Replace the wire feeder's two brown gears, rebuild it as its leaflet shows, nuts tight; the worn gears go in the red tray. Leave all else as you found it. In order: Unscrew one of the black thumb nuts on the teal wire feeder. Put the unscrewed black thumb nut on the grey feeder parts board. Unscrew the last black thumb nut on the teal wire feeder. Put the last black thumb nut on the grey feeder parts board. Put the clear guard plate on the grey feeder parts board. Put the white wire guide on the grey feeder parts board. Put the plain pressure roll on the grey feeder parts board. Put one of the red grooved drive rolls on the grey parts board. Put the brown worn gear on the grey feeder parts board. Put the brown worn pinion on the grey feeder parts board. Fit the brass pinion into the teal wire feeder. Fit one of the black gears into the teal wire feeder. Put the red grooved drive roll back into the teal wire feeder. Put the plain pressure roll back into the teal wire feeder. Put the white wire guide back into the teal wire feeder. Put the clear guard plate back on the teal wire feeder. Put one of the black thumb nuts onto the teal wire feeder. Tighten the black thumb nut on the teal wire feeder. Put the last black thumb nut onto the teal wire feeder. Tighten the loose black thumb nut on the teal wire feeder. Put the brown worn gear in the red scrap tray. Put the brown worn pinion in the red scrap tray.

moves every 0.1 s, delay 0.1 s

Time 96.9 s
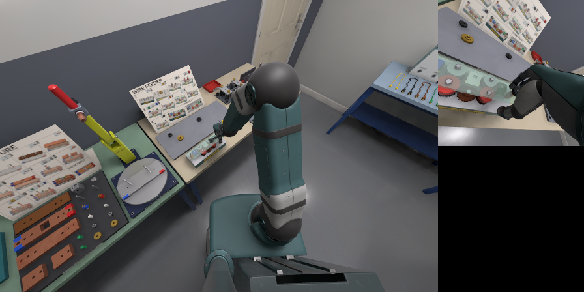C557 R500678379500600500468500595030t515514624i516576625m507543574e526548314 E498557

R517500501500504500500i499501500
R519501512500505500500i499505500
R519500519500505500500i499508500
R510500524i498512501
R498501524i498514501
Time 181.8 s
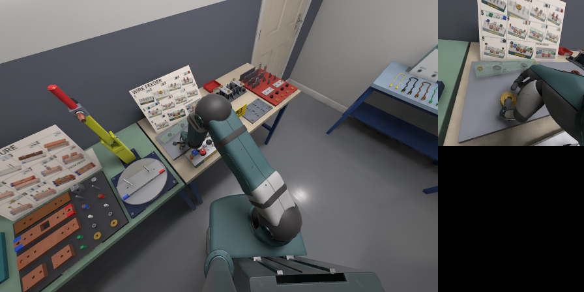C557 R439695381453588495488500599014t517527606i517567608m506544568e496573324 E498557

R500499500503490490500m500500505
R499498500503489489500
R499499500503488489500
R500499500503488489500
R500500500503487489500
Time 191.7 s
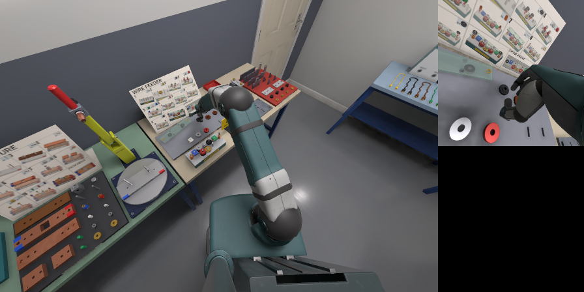C557 R467683428495600497467501594013t517527606i517567608m506543574e511582338 E498557

R494524523
R497528514
R499523506
R499515502
R500507501
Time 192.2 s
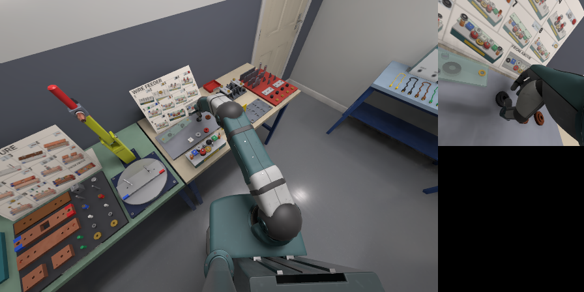C557 R464694437496600498466501594013t517527606i517567608m506543574e510595343 E498557

R500503500500500500500
hold
hold
R501502499
R502506499
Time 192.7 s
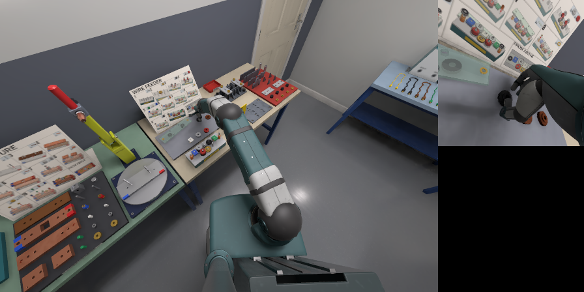C557 R464696437496600498466500594013t517527606i517567608m506543574e509597344 E498557

R502507499
R501506499
R501504499
hold
hold
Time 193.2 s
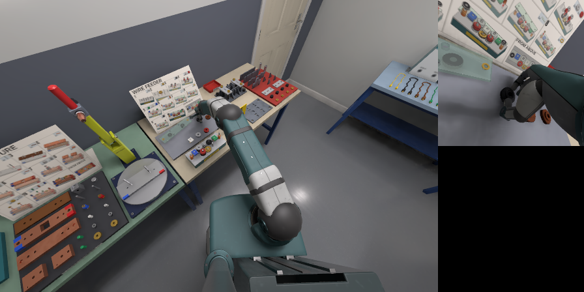C557 R465699437496600498466500594013t517527606i517567608m506543574e509598344 E498557

Rt501505500i501495500
hold
Ri501495500
Rt500501500i499500500
Rt500501499i500497499
Ri501497498m500500498
Rt500502498i501495498m500500497
Rt500503499
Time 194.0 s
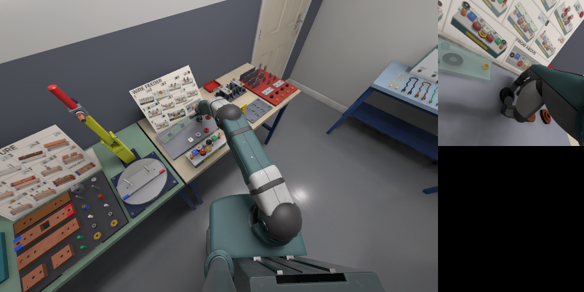C557 R465699437496600498466500594007t518530606i518562608m507543573e509598344 E498557

Rm500500498
Rm500501498
Rt500504498i501494498m500501498
R500500501
R500499501t500505498i501493497m500500498
R500498500
R500497500t500506497i501492496m500500498
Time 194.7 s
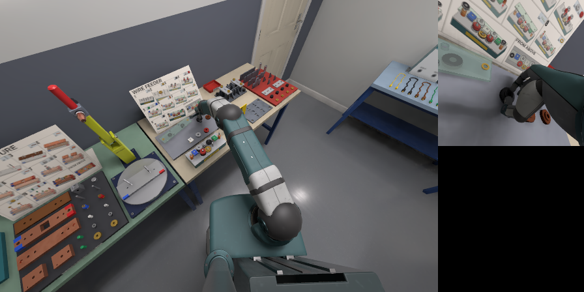C557 R465699437496600498466501594007t518531607i518562608m507544568e509598344 E498557

R500495500t501508496i502491496m500500498
R500491500
R501485500
R501476499t500510495i501489495m500501498
R502470496
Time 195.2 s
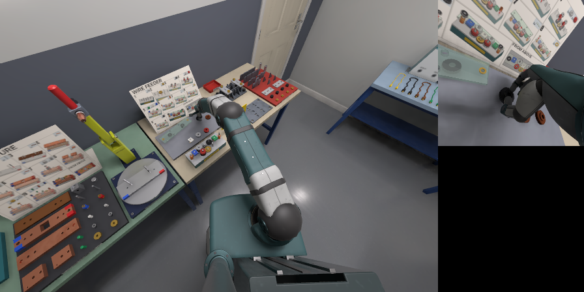C557 R465694437496600498466500594007t518531607i519562608m507544566e510595343 E498557

R504466491
R508469483500500500500
R512476475
R515485467t501510495i502489494m500500499
R518493459
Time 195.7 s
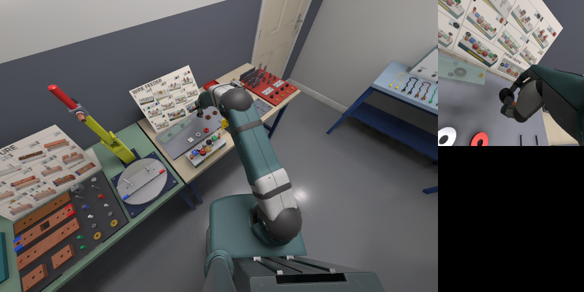C557 R469678428496600499466499594008t518531607i518562609m507545564e513577337 E498557

R520498454
R521500453
R521501452
R521501452
R521501452
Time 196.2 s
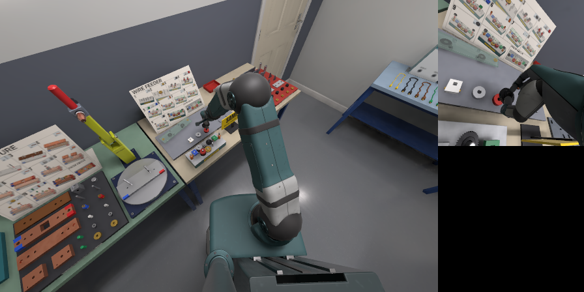C557 R481677400496600499466499594008t518531607i518562609m507545563e519557323 E498557

R521501452
R519502456
R517503462
R513505471
R508506482
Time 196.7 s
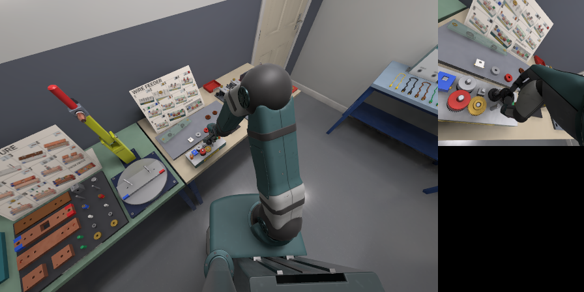C557 R490678379496600499466500594008t518531607i518562609m507545563e522549315 E498557

R503505492
R501503497
hold
hold
hold
hold
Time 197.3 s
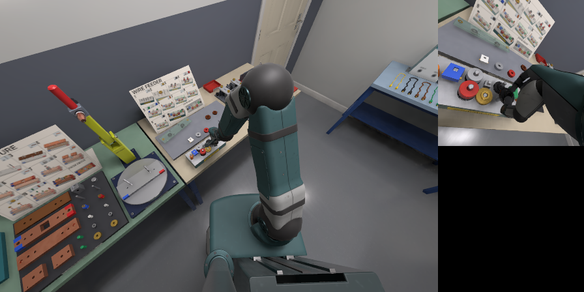C557 R492680376496600499466500594008t518531607i518562609m507545563e522548314 E498557

R499501501500504503500
R499502502501507506500
R499503502501505504500
R500504501500502502500
R500505500
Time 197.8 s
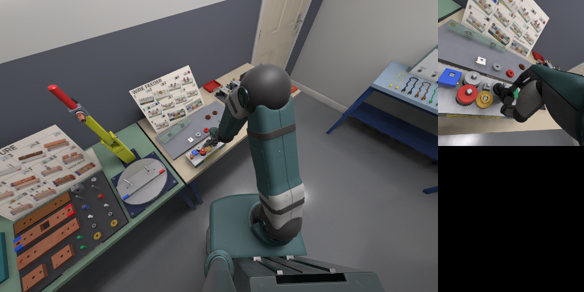C557 R491681376490600500473498596008t518531607i518562609m507545563e522550316 E498557

R500505500
R500507500500499499500
R499510501500498498500
R499512501500497498500
R499509501500498498500
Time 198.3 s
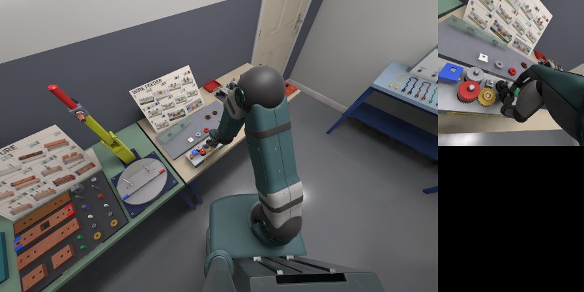C557 R491685376492600499471499596008t518530607i518561609m507545563e521552318 E498557

R499509501500498498500
R499510501500498498500
R499510501500498498500
R499507501500498499500
R499504501500499499500
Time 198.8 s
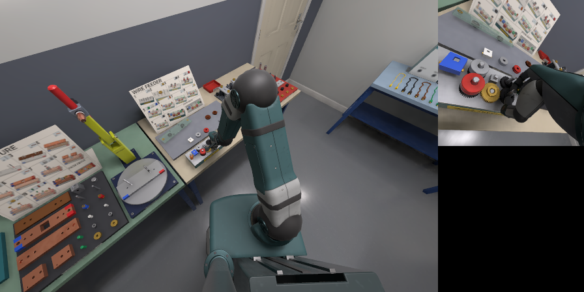C557 R491691376495600499467500594008t518530607i518561609m507545563e519556322 E498557

hold
hold
Rt500508496i502491495
Rt500503499i501497499
Rt500499500i500501500
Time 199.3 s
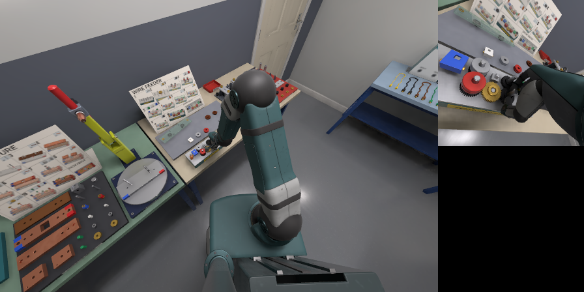C557 R491691376496600498466500594008t517530607i518561608m507545563e519556322 E498557

Rt500496501i499503500
Rt500495500i499505500
Rt500497500
R501500500
hold
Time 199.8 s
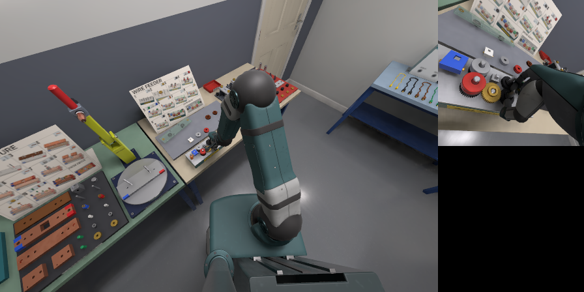C557 R491691376496600499466500594014t517526607i517566609m507545563e519556322 E498557

hold
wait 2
R500497500i500501500
R500492500
R500485500
R501479500t500501499m500499505
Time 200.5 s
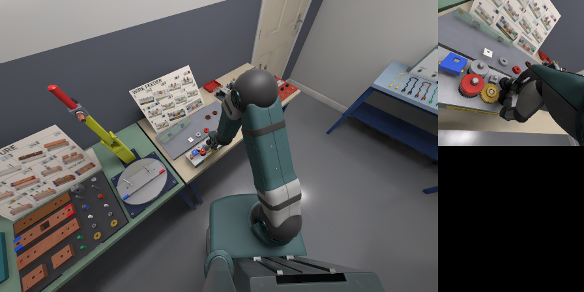C557 R491689376496600498466500594015t517526607i517567609m507545563e519555321 E498557

R501477500i500500499m500498507
R500477500m500498508
R500483500m500500506
R500490500
R500495500m500501502
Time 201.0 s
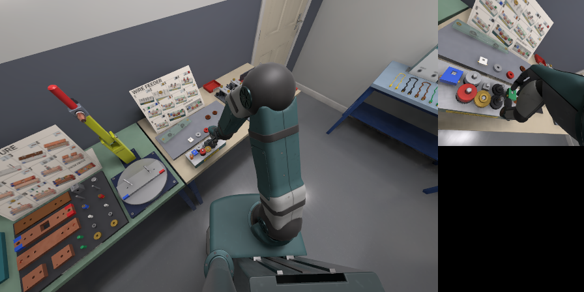C557 R491677376496600499466500594013t517527607i517567608m507543573e523547313 E498557

hold
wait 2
Rt501500501i500501502
Rt501494509i498508511
Rt502480517i498523517
Rt501470516i499531513
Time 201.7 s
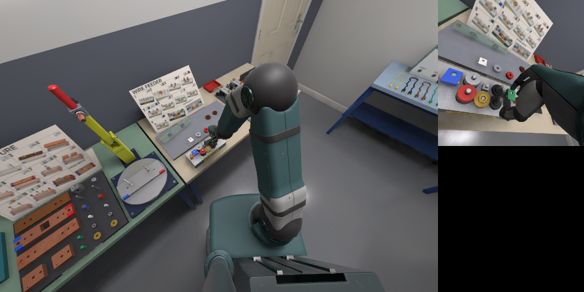C557 R491677376496600498466500594020t518523612i516573616m507544574e523547312 E498557

Rt498469507i500525505
Rt497481500i500515499
Rt497490498
hold
hold
hold
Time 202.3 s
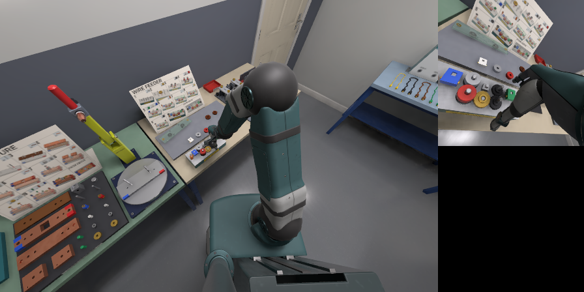C557 R491677376496600498466500594071t515488623i515604624m507544574e523547312 E498557

R499497503
R498495508t500510501i500493501
R495495517500501501500t500516501i500487501
R491496525500502501500t500515501
R487497535499503502500t500512500i500493499
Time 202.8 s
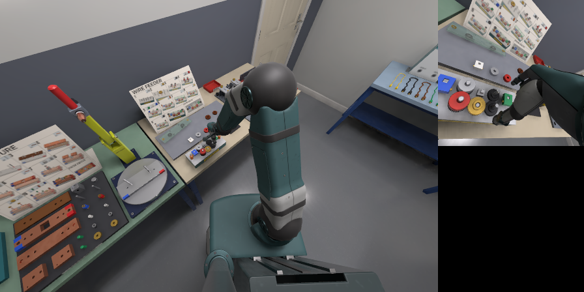C557 R489675382495600499467500595053t515500624i515593627m507544574e523547313 E498557

R485499541499504502500t500513500i500492499
R485501543500504503500t500512500i500489500
R486503542500504503500t500505500i500489500
R488509536500504502500t500503500i500495500
R491515528500503502500t499500500
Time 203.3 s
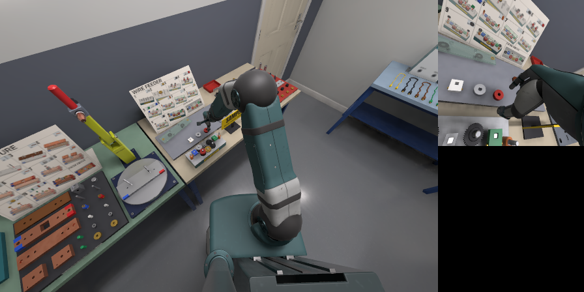C557 R481676404491600497474501597032t515514624i515579626m507544574e520556323 E498557

R494521519t500507499i501493499m500500499
R496524511t500501500i500497500m500500501
R498520505t501508499i501491499m500500499
R500513501t500498500i499503500m500500501
R501506500
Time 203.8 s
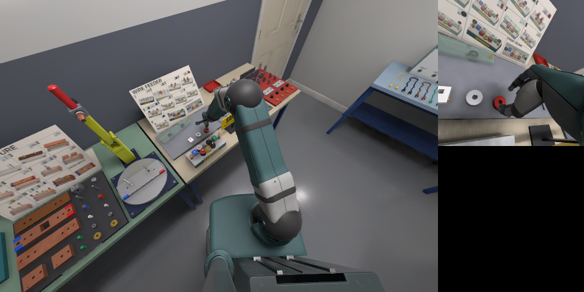C557 R478687411490599497476500597022t515520624i516572625m507544573e516568332 E498557

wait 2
Rt500501500i501500500
Rt501506500i501495500m500500499
Rt500501500i500500501m499500500
Rt500507499i500494499m500500499
Rt500498500i500501500m500500501
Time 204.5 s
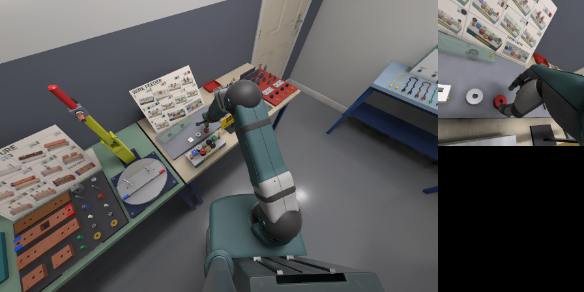C557 R478687411490599497476500597021t515522624i515573625m506544574e516568332 E498557

hold
hold
R500504500
R501509500
R501514500
R500517500
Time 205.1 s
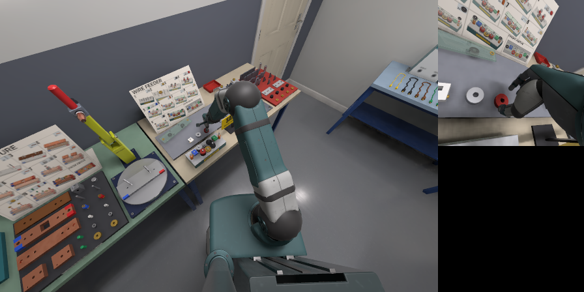C557 R479690411490599497476500597026t515518624i515575625m506544575e516569333 E498557

R500514500
R500510499
R500505499
hold
hold
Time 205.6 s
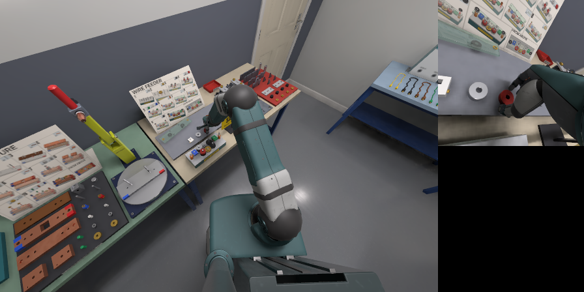C557 R478696411490599497476500597026t515518624i515575625m506544575e515574336 E498557

Rt500504500i500496500
hold
Rt500504500i500495500
Rt500503500i500496500
Rt500503500i500496500
Rt500501500i500498500m500500499
Rt500505499i500494498m500500498
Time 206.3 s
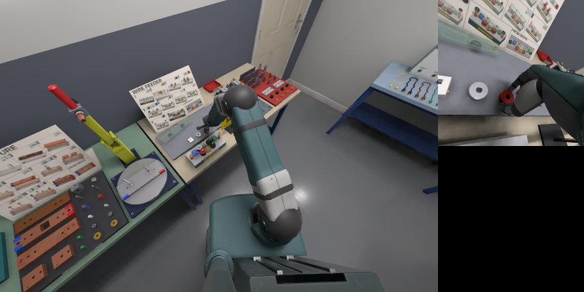C557 R478696411490599497476500597019t515522624i515570626m506544575e515574336 E498557

Rt501510498i501489497m500500497
Rt501512498i502488497m500500497
Rt501513498i502488498m500500497
Rm500500497
Ri501488497m500500497
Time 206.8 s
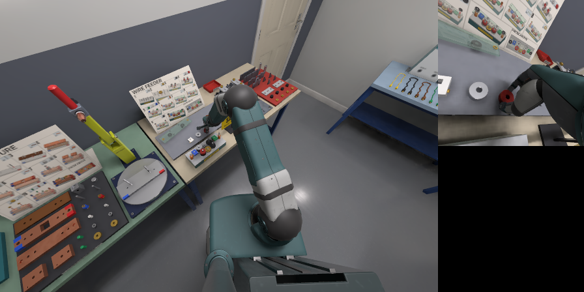C557 R478696411490599497476500597017t516524624i516569625m506544570e515574336 E498557

Rm500500497
R500499500
R500496500m500500497
R500492500
R501484500m500500497
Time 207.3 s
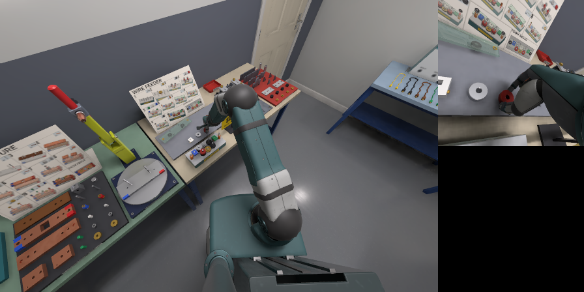C557 R478695411490599497476500597018t516524624i516569625m506544566e515573335 E498557

R501477500
R502470496
R504466491t501512497m500501499
R506470484
R508478476
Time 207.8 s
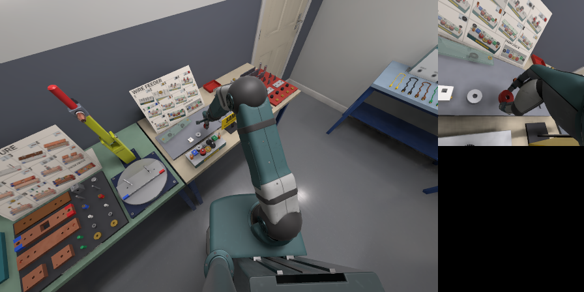C557 R480679407490599498476500597018t516524624i516569625m506545563e518561327 E498557

R511486468500499500500
R513492461
R514497456499499499500
R514500456
R513503461499499500500
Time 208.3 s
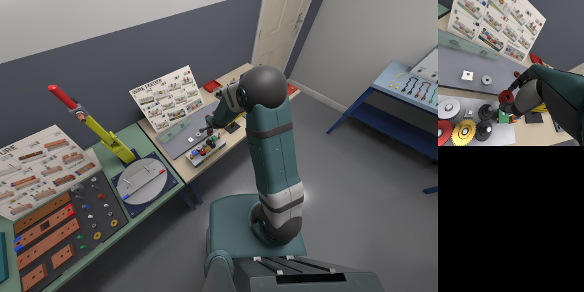C557 R487675388490599498475500597018t516524624i516569625m506545563e522551318 E498557

R510504467
R506505478
R503506489
R501504496
hold
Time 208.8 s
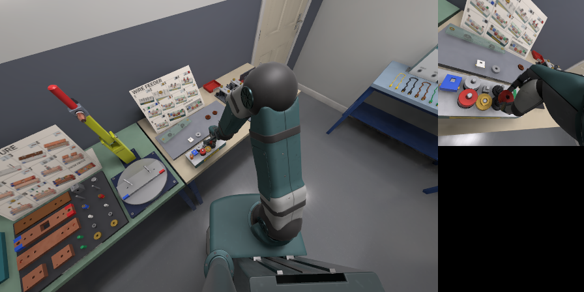C557 R491677376490599497474500597018t516524624i516569625m506545563e523547312 E498557

hold
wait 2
R500501501
R499503501
R499504501
R500505500
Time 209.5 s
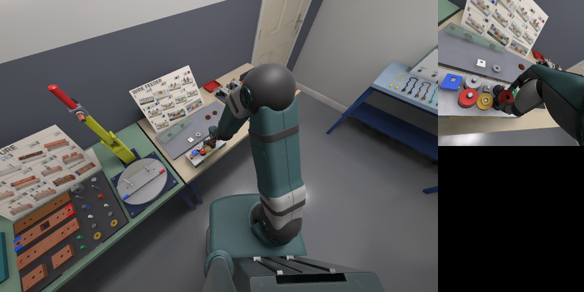C557 R490678376490599497474500597018t516524624i516569625m506545563e523548313 E498557

R500506500
R500507500
R500508500
R500509500
R500508500
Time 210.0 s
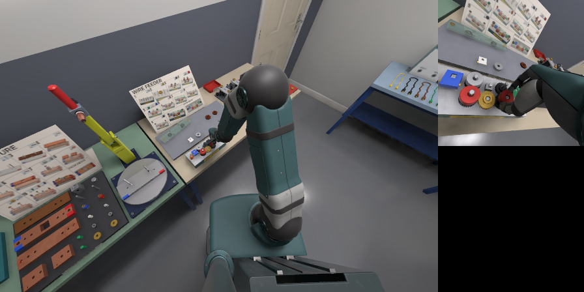C557 R490683376490599497474500597018t516523624i516568625m506545563e521551317 E498557

R500507500
hold
hold
hold
hold
hold
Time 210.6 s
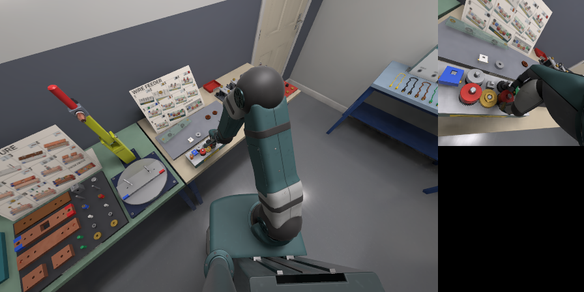C557 R490685376490599497474500597018t516523624i516568625m506545563e521552318 E498557

R500500500t500507499i500494499
Rt499500500i500499500
Rt500498500i500502500
Rt500496500i500504500
Rt500496500
hold
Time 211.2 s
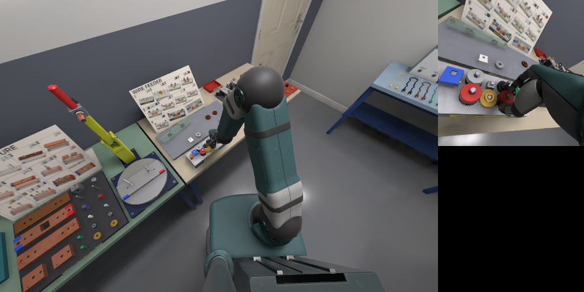C557 R490685376490599497474500597024t515519624i515572625m506545563e521552318 E498557

Rt500499500i500502500m500499505
Ri500502500m500498507
Rm500498508
Ri500501500m500500506
hold
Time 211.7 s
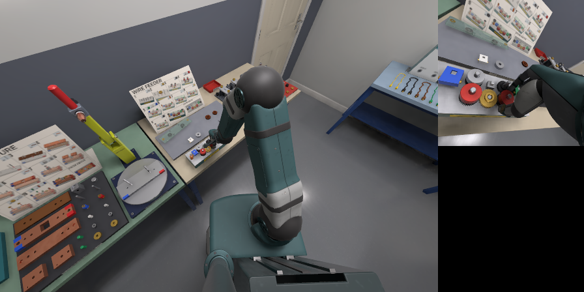C557 R490685376490599497474500597025t515518624i515575625m506543572e521552318 E498557

Rm500501502
hold
hold
R500494500
R500488500
R501484500
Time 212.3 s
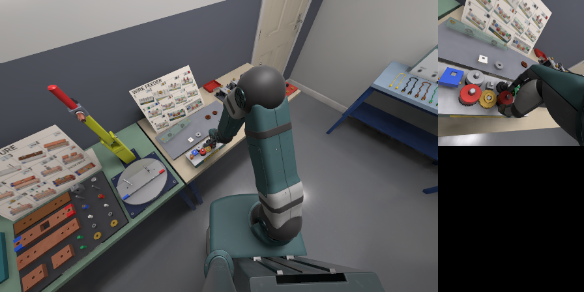C557 R490683376490599497474500597026t515518624i515575625m506544574e521551317 E498557

R500482501500499500500m500500501
R496485505
R491491509500500501500
R488495513500505505500
R487497515500511510500
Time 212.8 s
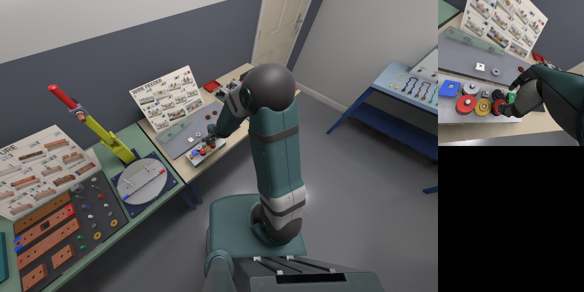C557 R488676379488599497475500597026t515518624i515575625m506544574e522548313 E498557

R485499517499514513500
R482500520499513513500
R479500523500512513500
R478501523500512514500
R480504521500512514500
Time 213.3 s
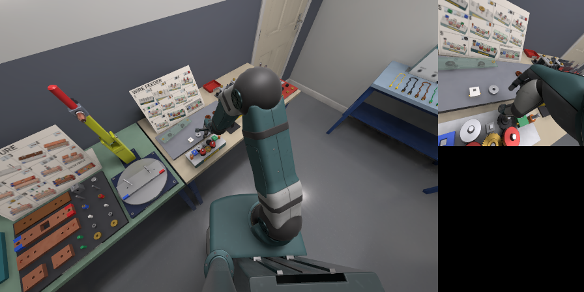C557 R477675390465594502499498600026t515518624i515575625m506544574e519552317 E498557

R483507519500511513500
R485512517500509511500
R487518514500507509500
R490525511
R493530508501501502500
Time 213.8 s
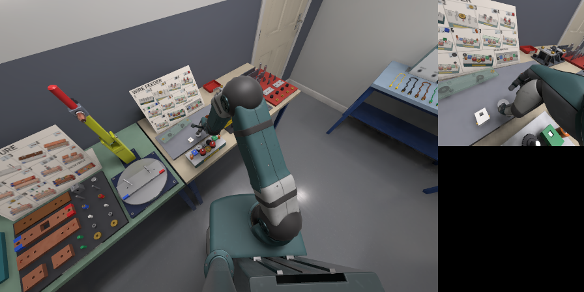C557 R467682399448585508516501599026t515518624i515575625m506544575e514561325 E498557

R496525504501500501500
R499516501
R501507500
hold
hold
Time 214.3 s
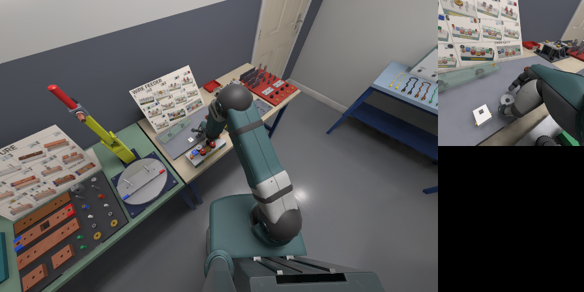C557 R466691401447584509516500599026t515518624i515575625m506544575e510571331 E498557

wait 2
R501504500
R502509500
R501511500
R500509500499500500500
R500505500
